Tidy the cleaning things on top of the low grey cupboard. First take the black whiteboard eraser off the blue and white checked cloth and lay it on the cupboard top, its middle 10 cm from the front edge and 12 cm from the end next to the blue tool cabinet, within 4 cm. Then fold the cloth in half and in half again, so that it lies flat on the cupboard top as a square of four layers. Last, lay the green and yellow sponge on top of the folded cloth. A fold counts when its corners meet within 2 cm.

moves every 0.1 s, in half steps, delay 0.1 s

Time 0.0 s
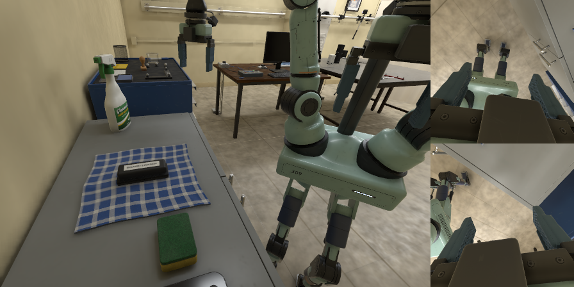C531 R487536431500600500412500547094e561478424 L566529323500600500412500547094e636484345

hold
R498504492500502500500
R493512478500508500500
R487526453500514500500
R480540425500522500495
R473550405500528500500
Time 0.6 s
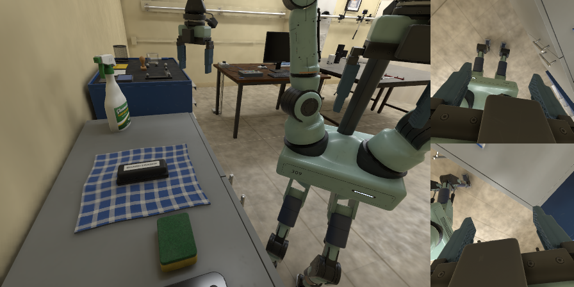C531 R486537428500600500414500550094e561478423 L566529323500600500412500547094e636484345

R470554395500532500500
R470556393500534500500
R470558391500534500495
R468558392500534500500
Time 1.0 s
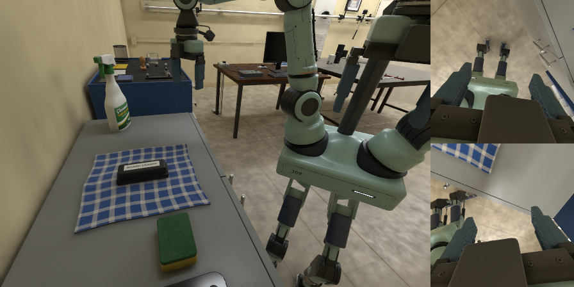C531 R481546411500600500424500565089e555480421 L566529323500600500412500547094e636484345

R468556392498532500500
R470556391498532500500
R470556393498532502492
R470556391500534502500
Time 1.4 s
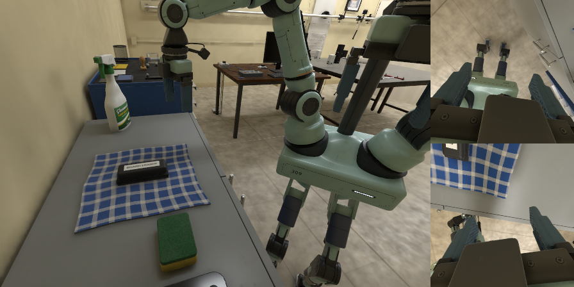C531 R476557392501600500438500579084e544484417 L566529323500600500412500547094e636484345

R470556393500534500500
R470556393500534500500
R470556395500532500500
R475548409500528502500
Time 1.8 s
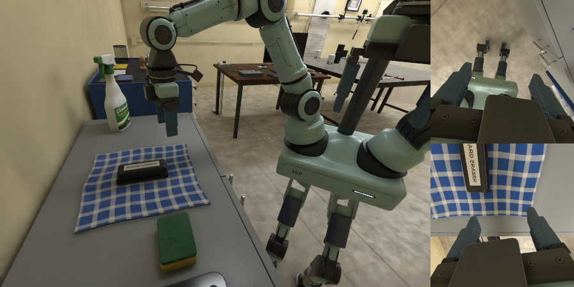C531 R470566373501600500456500590076e533490410 L566529323500600500412500547094e636484345

R480536431498522502500
R488522459498514502500
hold
hold
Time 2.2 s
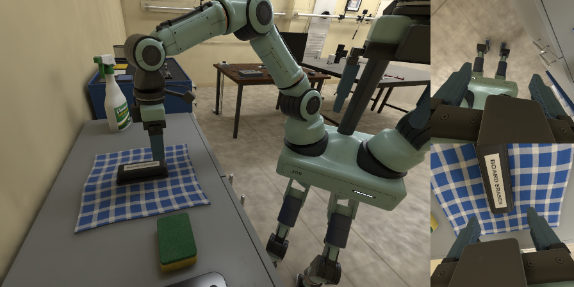C531 R466574359500600500469500595076e525497403 L565529323500600500412500547094e636484345

hold
R498500500
R488506497
R474514493
R457530490
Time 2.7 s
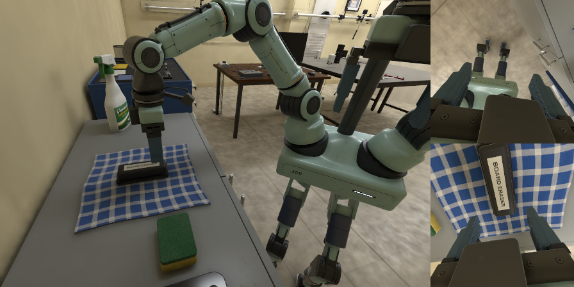C531 R466574359500600500470500595076e525498402 L566529323500600500412500547094e636484345

R447544487500502500500
R455554488
R469558492
R486548497500500500500
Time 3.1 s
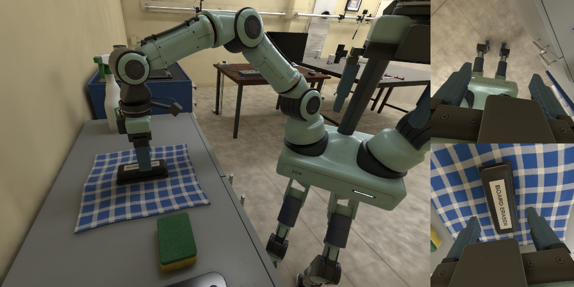C531 R458581357500600500470500596076e518506398 L565529323500600500412500547094e636484345

R496536500
R500518500
hold
hold
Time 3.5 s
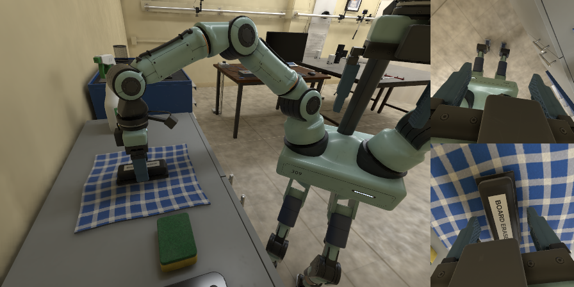C531 R456588356500600500470500596076e516509397 L566529323500600500412500547094e636484345

R500500500500500500460
R500500500500500500460
R500500500500500500460
R500500500500500500460
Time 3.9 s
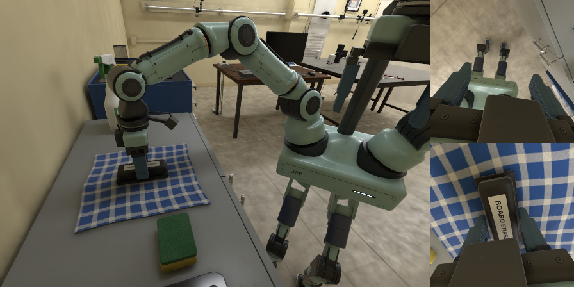C531 R456588356500600500470500596043e516509397 L566529323500600500412500547094e636484345

R500498500500500500490
R500486504500500500490
R500472508500500500490
R501462510
R501462510
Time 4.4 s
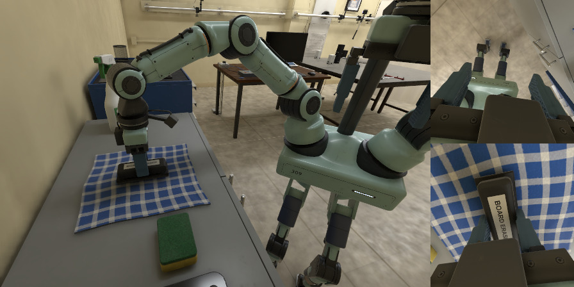C531 R456586357500600500470500596043e517508397 L565529323500600500412500547094e636484345

R500474508
R500486504
hold
hold
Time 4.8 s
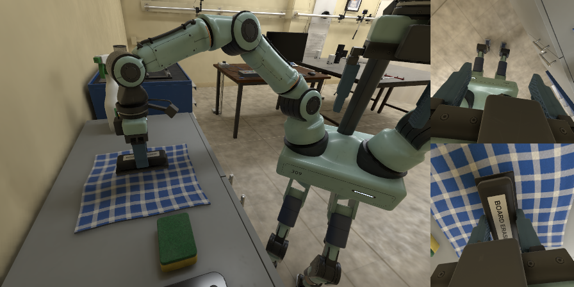C531 R456581358500600500470500596043e518506398 L566529323500600500412500547094e636484345

R500500500
R500500504
R501498520
R502496542
R502492578
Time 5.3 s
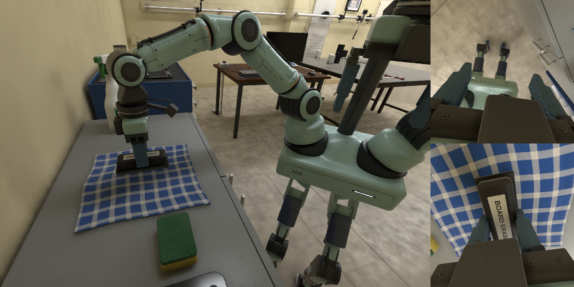C531 R456581358500600500470500596043e518506399 L566529323500600500412500547094e636484345

R504488606
R505488628
R507492634
R508500636
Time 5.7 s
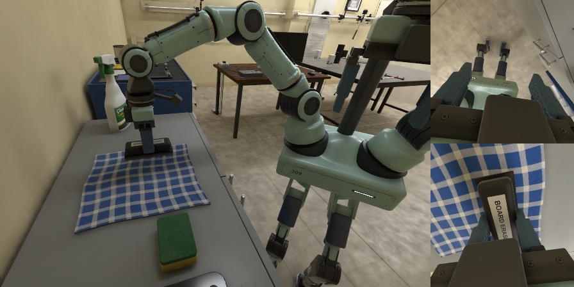C531 R457579375500600500470500596043e522500407 L566529323500600500412500547094e636484345

R508506636
R508510636
R508512636
R508510636
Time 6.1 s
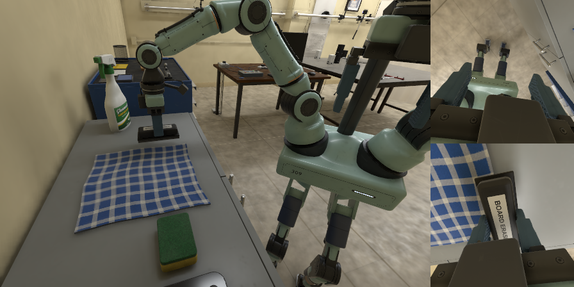C531 R458580399500600500470500596043e527495414 L566529323500600500412500547094e636484345

R505510634
R505512630
R505516622
R505526596
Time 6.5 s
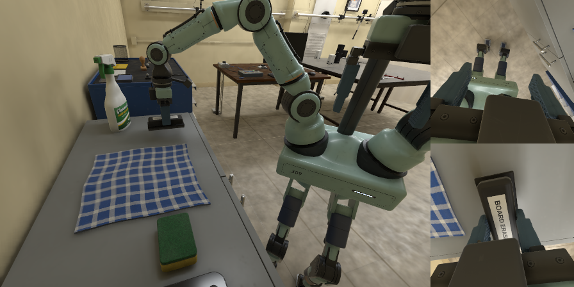C531 R459582423500600500470500596043e528494419 L566529323500600500412500547094e636484345

R504534564e487512523
R502536530
R501530512
R500518500
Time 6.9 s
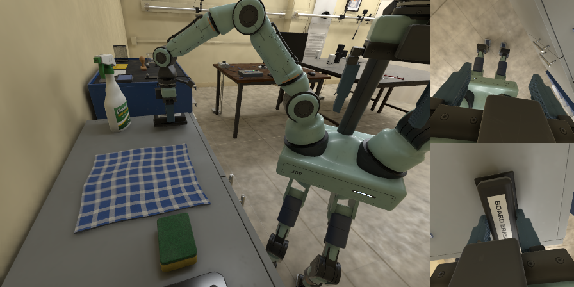C531 R460587436500600500471500596043e526495423 L566529323500600500412500547094e636484345

hold
hold
hold
R500500500500500500525
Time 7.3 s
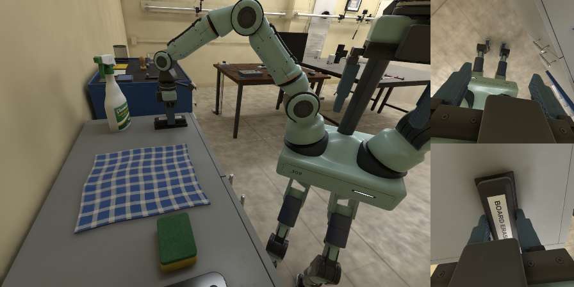C531 R460589436500600500470500596043e525496424 L566529323500600500412500547094e636484345

hold
hold
hold
R500498500 L498502500500502500500
R500486500 L486510503498512500500
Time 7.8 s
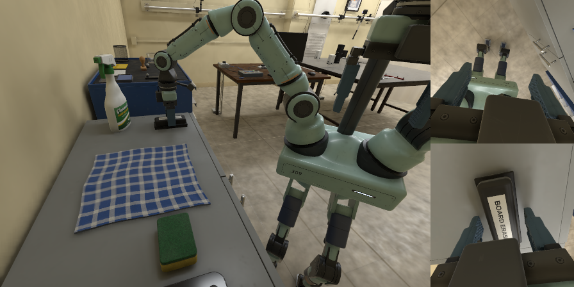C531 R460589436500600500470500596068e525496423 L566529323500600500412500547094e636484345

R500470498500498500500 L468522506494528500490
R503456490500490500500 L442540509490552501500
R507450476500476500500 L421556512486572501487
R514462455500458500500 L405568515482586503500
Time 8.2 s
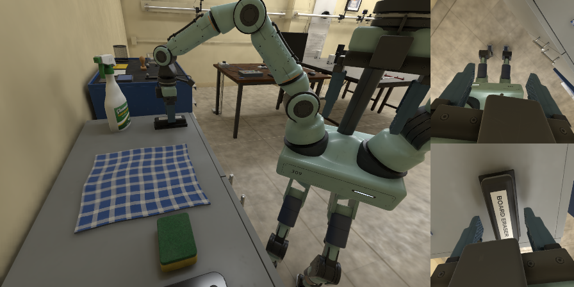C531 R460584435500600500467500595068e527495423 L559533324499600496423502563076e632485345

R519478439500442500488 L399572516482590503493
R522494427500430500500 L397570518482592503500
R522500425500426500491 L397570518482592503492
R524504423500424500500 L397570518480592503500
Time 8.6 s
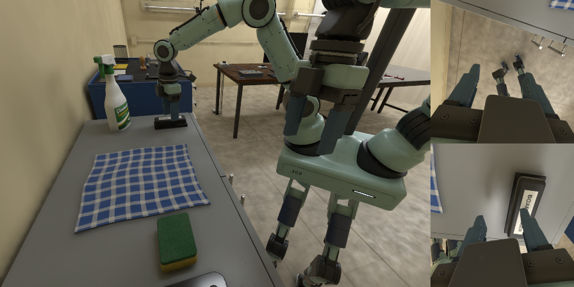C531 R464580425500600500437500578050e532491421 L542546326494599487467510594061e621490345

R524502425500426500495 L397570520480592503493
R524502423500426500500 L397570520482592503500
R524502423500426498494 L395570520482592503492
R524504423500426500500 L395570520482592503500
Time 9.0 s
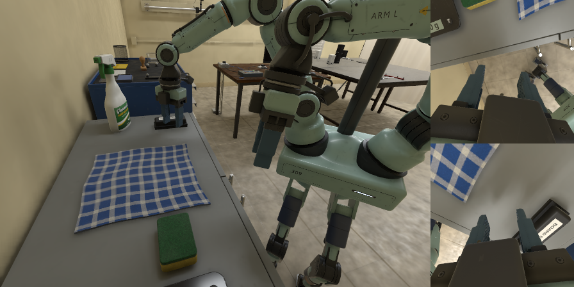C531 R468581411500600500409500542039e535489419 L524558330484597483521521595046e609497345

R524504423500426500492 L395570522482592503493
R522504425500426500500 L397570522482592503500
R522506427500428500500 L397570522482590503493
R514522435500440498500 L401574518482586503500
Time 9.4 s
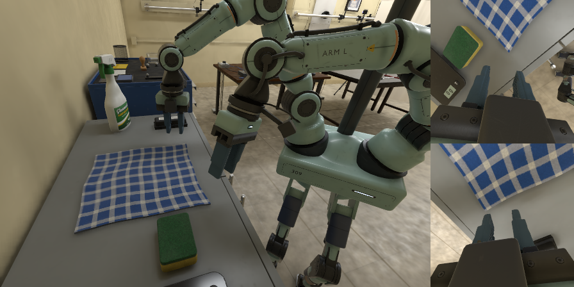C531 R472581398500600500400500497031e536488417 L505570334473595484568530567032e597509345

R507540450500454500500 L409578515484576503500
R498556470500474500500 L430582510488554503500
R493558484 L454580505494530502500
R496546494500496500500 L476562499498512502500
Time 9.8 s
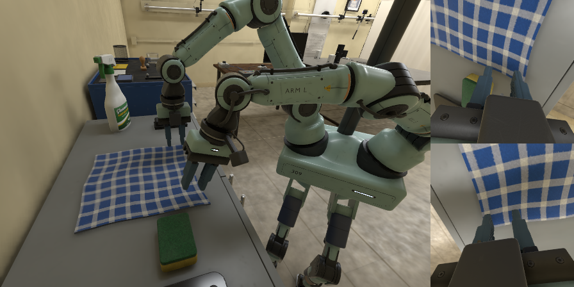C531 R473588390500600500404500471031e533490415 L491584336467594489589535530032e586526347

R498530498 L490540499
hold
hold
hold
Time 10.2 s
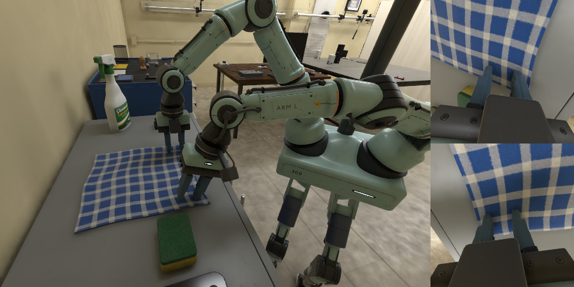C531 R472593389500600500405500470031e529493414 L489591336466593490589536528032e583531347

hold
R510504503 L510502501
R523504509 L522502507
R543504516 L543502512
R557502519 L555502517
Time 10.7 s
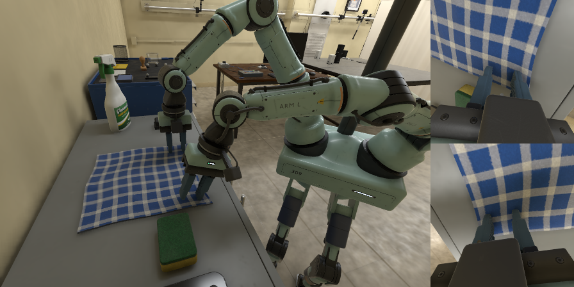C531 R474593390499600500405499470031e530492415 L491591337466593490589536528032e585529346

R557504519 L555502517
R545502514 L543500514
R525498509 L524494507
R512492505 L512486503500500498500
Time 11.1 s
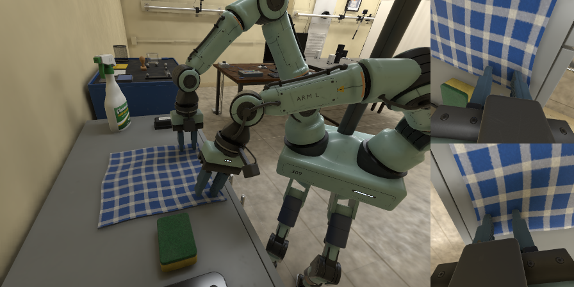C531 R483593392499600500405499470031e536488416 L500591340466593490589536528032e592519342

R508482506 L514474501502500492500
R515470509 L522464503505500484500
R527458517 L538462504509500473500
R537452524 L548466505510500465500
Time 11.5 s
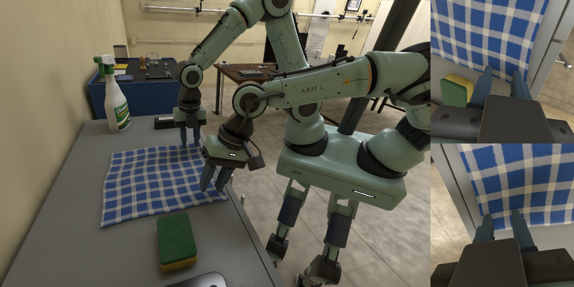C531 R485590394500600500404500470031e539486416 L503586340471595491591530528032e593516342

R544450530 L556468505512502461500
R546454532 L554470505512502463500
R537464526 L546474503508500469500
R527476517 L534482504507500478500
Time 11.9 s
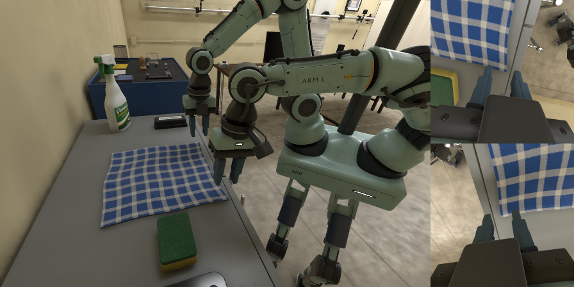C531 R493581399499600500404500470031e550481417 L512581341492600498595508529032e592518343

R513488509 L518490503
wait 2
L500500500
hold
L498502500
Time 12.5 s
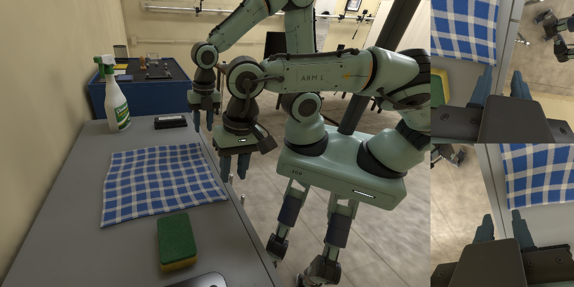C531 R495579400500600500404500470031e555479418 L515579341500600500596500529032e590519344

R494510498 L494512498
R488524497 L488524495
R478546493 L477544491
R471560492 L469560490
R474562493 L471564492
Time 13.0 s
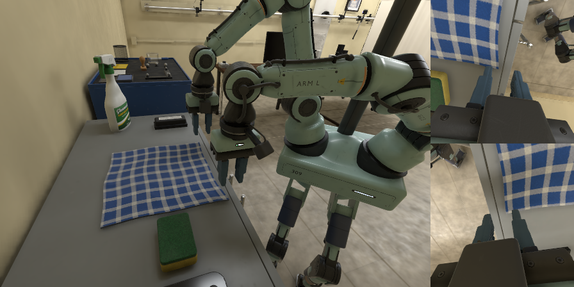C531 R493582400500600500404500470031e552480418 L514582340500600500596500529032e588522345

R480554495 L480554493
R490536499 L490536497
R496522500 L496522498
R500510500 L498512500
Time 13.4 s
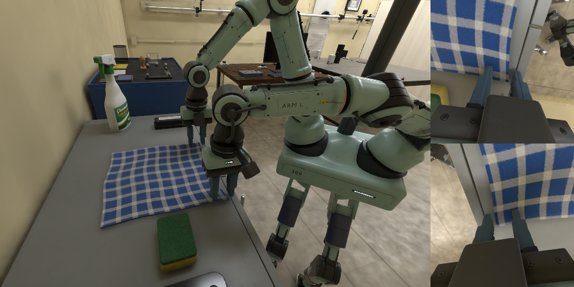C531 R489592399500600500404500470031e543484417 L510592339500600500596500529032e584530346

R500504500500500500495 L498506500500500500495
R496502498 L494502498
R490502497500500498495 L488502497500500500495
R484502495 L484502495500500500495
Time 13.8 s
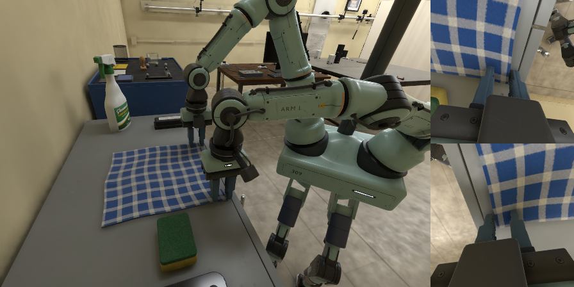C531 R489593399500600500404500470026e542484417 L509593339500600500596500529027e584532347

R482502495500500500495 L484502495
L488502497500500498495
R494502498500500500495 L494500498
R502492500 L500492500500500500495
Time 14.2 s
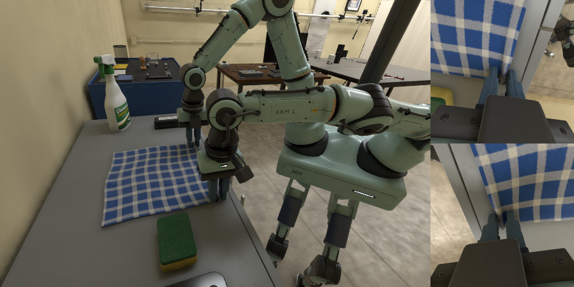C531 R486593398500600500404500471016e540486417 L507593338500600500596500529017e581537350

R506480502500500500497 L506480502
R518456505498500502500 L516454505498500504496
R529432508498500506497 L529430508498500506500
R543412512497500512500e606460502 L543410514497500512497
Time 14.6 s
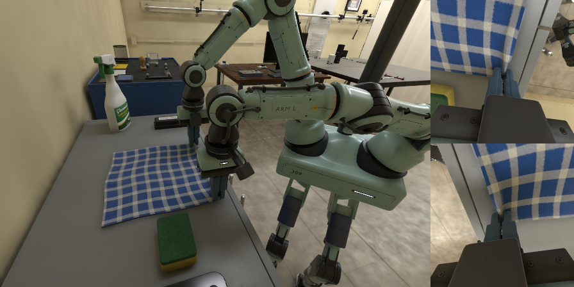C531 R487590398500600500404500471007e543484417 L507590338500600500596500529007e582534349

R553400515495500516500e630460501 L553402515497500514500
R557398517495500518500 L559398517495500518500
R557400517495500516500 L559400517495500518500
R547418513495500514500 L547418515495500514500
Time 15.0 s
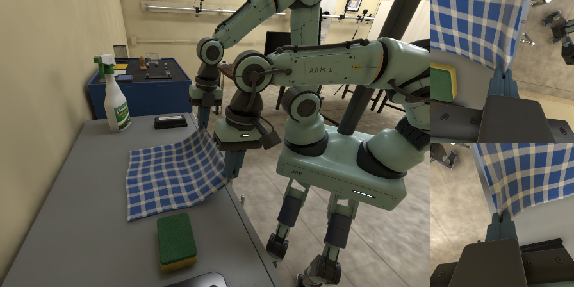C531 R496574401491600497405490471004e564477418 L515574341491600497595509529004e595513343

R535440512497500510500 L535440512497500510504
R518468507 L518468507
hold
R500498500
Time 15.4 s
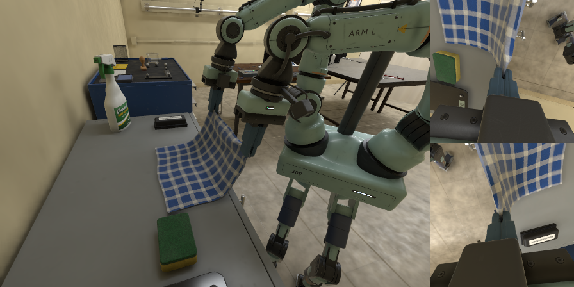C531 R502562403483599495406483471004e580476420 L522562343484599495594517529004e607501342

hold
hold
hold
hold
R486508495498500504500 L486506495498500504500
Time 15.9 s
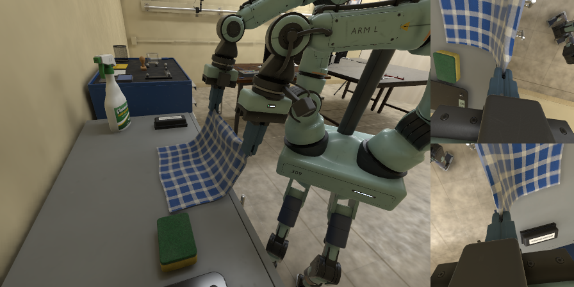C531 R503561403484599495406483471004e580476420 L523561343484599495594517529004e607501342

R467516490498498506500 L471516490498498506500
R441530479496498508500 L445530481497498510500
R418540472497496512500 L424542474497496512500
R402548465495496514500 L408552471495496514500
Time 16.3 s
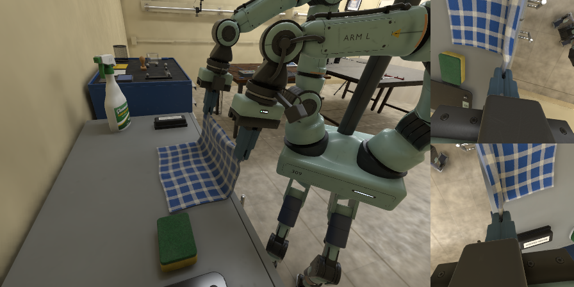C531 R496565401481598494407480470004e576476419 L517565341480598494593521530004e604503342

R398552466495496516500 L404554467495496516500
R402552465495496516500 L410556469493496516500
R408552469495496516500 L418554470493496516500
R424554474495496516500 L433556476495496516500
